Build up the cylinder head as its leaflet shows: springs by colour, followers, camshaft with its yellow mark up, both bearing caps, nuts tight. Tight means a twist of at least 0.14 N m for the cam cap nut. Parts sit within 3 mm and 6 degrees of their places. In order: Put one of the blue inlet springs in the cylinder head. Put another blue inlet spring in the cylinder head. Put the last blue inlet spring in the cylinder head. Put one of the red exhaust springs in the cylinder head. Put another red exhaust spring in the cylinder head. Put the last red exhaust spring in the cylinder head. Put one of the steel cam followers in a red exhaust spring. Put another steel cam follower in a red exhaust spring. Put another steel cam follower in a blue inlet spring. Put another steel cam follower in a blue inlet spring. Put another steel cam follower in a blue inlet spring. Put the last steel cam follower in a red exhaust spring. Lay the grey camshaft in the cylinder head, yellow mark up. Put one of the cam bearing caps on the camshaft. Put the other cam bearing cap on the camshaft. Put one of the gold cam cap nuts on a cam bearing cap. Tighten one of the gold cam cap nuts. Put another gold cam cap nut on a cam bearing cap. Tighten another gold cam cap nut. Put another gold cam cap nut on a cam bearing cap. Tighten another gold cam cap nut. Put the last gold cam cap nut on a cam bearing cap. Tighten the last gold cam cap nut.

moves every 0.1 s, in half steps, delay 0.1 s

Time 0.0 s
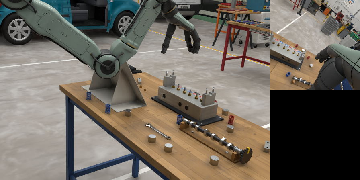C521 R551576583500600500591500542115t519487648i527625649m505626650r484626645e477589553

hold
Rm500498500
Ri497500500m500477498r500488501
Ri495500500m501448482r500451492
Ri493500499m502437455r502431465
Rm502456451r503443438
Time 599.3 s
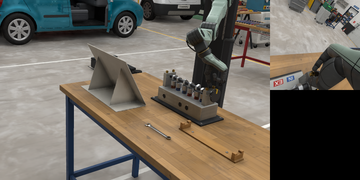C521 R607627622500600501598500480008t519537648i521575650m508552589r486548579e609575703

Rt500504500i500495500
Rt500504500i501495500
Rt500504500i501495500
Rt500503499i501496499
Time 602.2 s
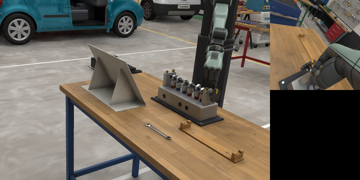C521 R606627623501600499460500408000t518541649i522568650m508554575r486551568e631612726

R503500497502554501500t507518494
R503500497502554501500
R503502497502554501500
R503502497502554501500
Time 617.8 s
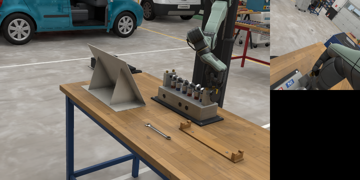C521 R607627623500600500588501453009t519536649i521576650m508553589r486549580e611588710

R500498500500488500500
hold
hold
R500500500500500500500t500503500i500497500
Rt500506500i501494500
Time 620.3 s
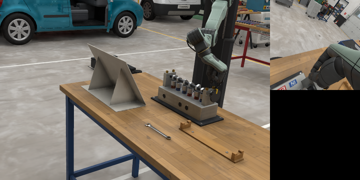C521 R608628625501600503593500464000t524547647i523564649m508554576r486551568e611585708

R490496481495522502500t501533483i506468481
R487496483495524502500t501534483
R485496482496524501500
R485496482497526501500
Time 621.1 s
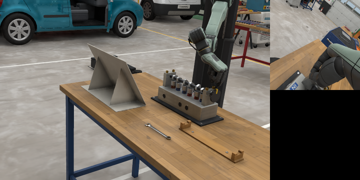C521 R609628625501600503577501437000t522548647i524563648m508554576r486551568e613595714

R483496481495526502500
R483496481495526502500
R481496481495526502500
R481496481497526503500
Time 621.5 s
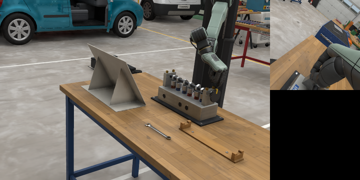C521 R609628625502600502565501424000t520548647i524562648m508554576r486551568e615600717

R481496481496526505500
hold
R479494482495508502500
hold
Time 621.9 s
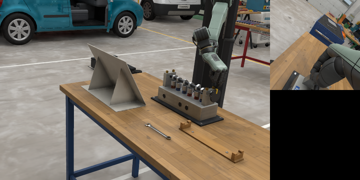C521 R609628625501600503555501416000t520548647i524561648m508554576r486551568e617603720

hold
R484494486
R491494490
R496496492t505533483
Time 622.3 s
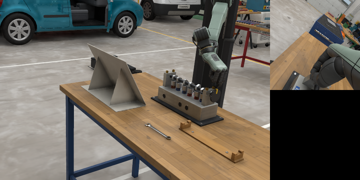C521 R609628625502600502554501416000t519548647i524561648m508554576r486551568e617603720

R500496494
R500496494
Rt500497502i498506503m500499514r500497512
R500496494i499504503
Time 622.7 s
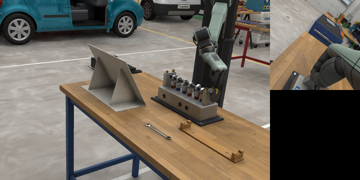C521 R609628625501600501553501415000t519548647i523560647m508554576r486551568e618605721

hold
R498498495499500502500t501498500i499506501
Rt501495500i498511501
R494498498t500492500i497517501
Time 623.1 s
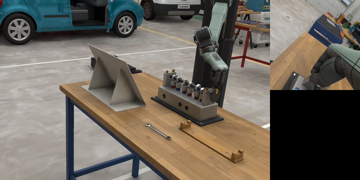C521 R610628625500600501554501416000t519544649i523563649m508553590r486548579e618605721

Rt500492500i497516500
Ri499505500
Ri500499500
hold
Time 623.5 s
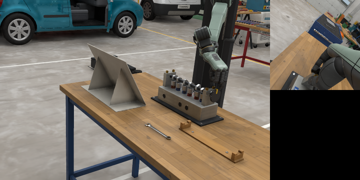C521 R609628624500600501553501416011t519536649i520579650m508553590r486548579e618604721

hold
hold
R496500499500496500500
R491500497498492499500
R487500493498490499500
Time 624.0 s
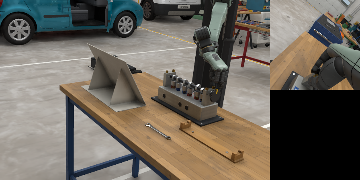C521 R609628624500600501555501416010t520536649i521577650m508553590r486548579e618604720

R489500494500488500500
R493498495500482500500
R497498497500478500500
R498500499500474500500
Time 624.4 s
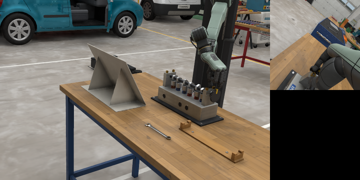C521 R607627623500600500563500422010t520536649i521577650m508553590r486548579e615601718

R498500499500470500500
R498500499500470500500
R498500499500472500500
R500500500500474500500
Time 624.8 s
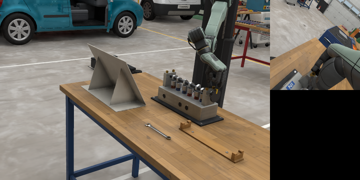C521 R607628623500600500578500438010t520536649i521577650m508553590r486548579e613594714

R499500502500478500500
R500498500500484500500
R500500500501490498500
hold
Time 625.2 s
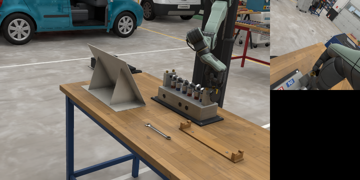C521 R607628623500600500588500452010t520536649i521577650m508553590r486548579e611589710

hold
hold
Rt500504500i501497500
R500498500t500505500i501495500
Rt500505500
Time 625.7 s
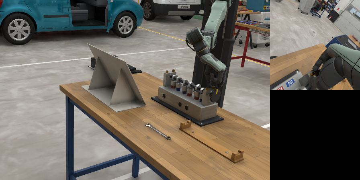C521 R607628623501600500588499453009t520537649i521576650m508553590r486548579e611588710

Rt500505500i500495500
Rt500505500i500495500
Rt500499500i501495500
Rt500504499i501496499
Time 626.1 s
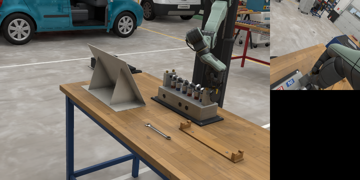C521 R607627623501600500588499453001t520541649i521571651m508553590r486548579e611588710

Rt501510497i502491497m500500497r500500498
Rt502516495i502487495m500499496r500500496
Rt502517494i502486494
Rt501517495i502485495m500500496r500500496
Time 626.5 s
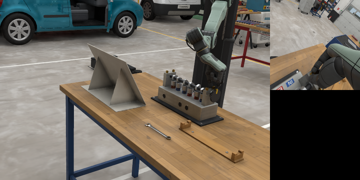C521 R607627623501600500588499453000t520542649i522569650m508552587r486548576e611588710

Rm500500496r500500497
Rm500500496r500500497
Rm500500496r500501497
hold
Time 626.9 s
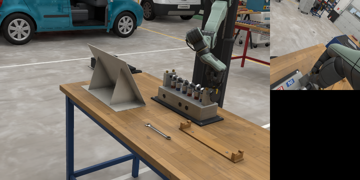C521 R607627623501600500588499453000t519543649i522569650m508552582r486548573e611588710

Rm500500496r500501497
hold
Rm500501497r500501498
Rt502520493i503481493r500502499
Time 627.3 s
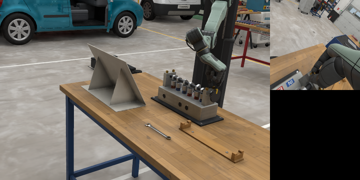C521 R607627623501600500588499453000t519543649i522569650m508553577r486550569e611588710

Rt504532486i506469485m500501500
Rt506540480i508462479
Ri508462479
Rt505540480i508461479m500500499r500500499
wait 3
R502500501499508502500
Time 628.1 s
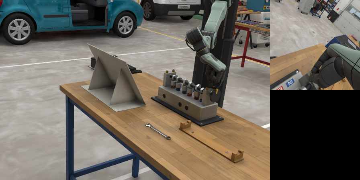C521 R607627623501600500588499453000t520544649i522569650m508554576r486552567e611588710

R499498502499516502500
R499498502502518501500
R500498500502518501500
R500498500500520500500
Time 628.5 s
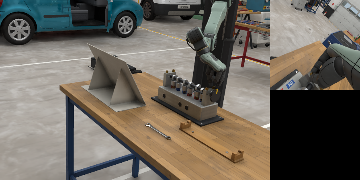C521 R607627623501600500582500443000t518544648i522569650m508554576r486552567e612592712

R498498499500520500500t509540481
R498498499499520502500
R498498499499520502500
R498498499500520500500
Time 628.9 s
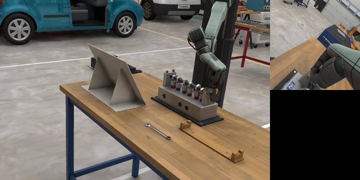C521 R607627623501600500573500431000t517544648i522568650m508554576r486552567e613596715

R498498499500520500500
R498498499500520500500
R498498499499518502500
R498498499499510502500
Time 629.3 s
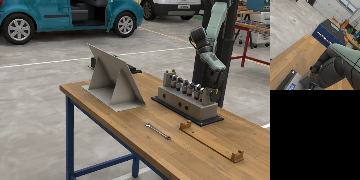C521 R606627623501600500562499421000t516544648i522568650m508554576r486552567e615600718

Rt511540480
hold
hold
R496498499500504500500t512540480
R496498499500506500500
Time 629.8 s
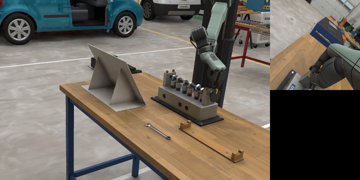C521 R606627623501600500559499419000t516544648i522568650m508554576r486552567e616601719

R494498498500508500500
R494498498499508502500
R494498498499506502500
R494498498500506500500t512540480
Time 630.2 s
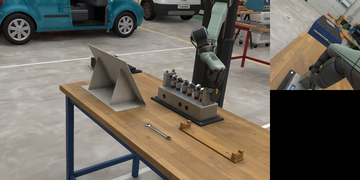C521 R606627623501600500555499416000t517544648i522568650m508554576r486552567e616602720

R493498495500508500500
R493498495499508502500
hold
hold
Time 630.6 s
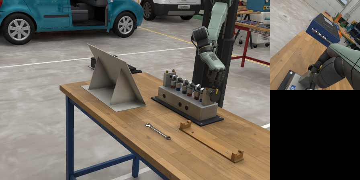C521 R606627623501600500551499414000t519544649i523568650m508554576r486552567e617603720

R492498497500504500500
R492498497500508500500
R492498497500508500500
R493500495499508502500
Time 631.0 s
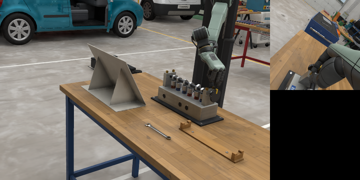C521 R606627623501600500548499412000t519544649i523568650m508554576r486552567e617604721

R493500495499510502500
R493500495500510500500
R493500495500508500500t512541480
R491500497499508502500
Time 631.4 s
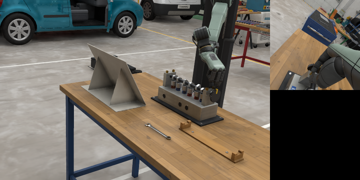C521 R606627623501600500542499409000t519544649i523568650m508554576r486552567e618605721

hold
hold
R492500497500508500500
R492500497500514500500
